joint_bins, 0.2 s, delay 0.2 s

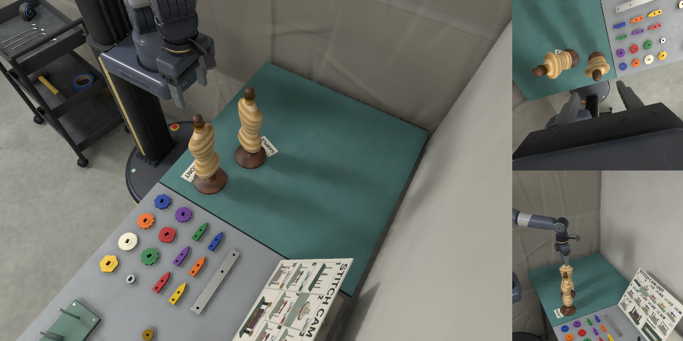R joints 34 20 75 0 84 145, 414 -242 394, 1 0 -100, 1 -100 0, 70. Torso joints 590. Base. Camera 837 -653 986, -28 45 -85, 85 53 1

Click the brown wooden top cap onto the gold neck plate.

127 128 126 128 130 129 163 128 128 128 128
